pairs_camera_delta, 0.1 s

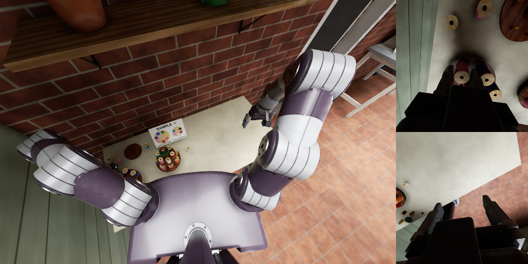R 295 -41 731, 0 51 86, 100 -8 5, 94. L -493 269 843, -1 50 86, 83 -47 28, 41. Base. Camera 1740, 0 -51 -86

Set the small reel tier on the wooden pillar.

R: position x=+0 y=+0 z=+0 | L: position x=+0 y=-10 z=-13 | base forward=+0 left=+0 turn_left=+0.0
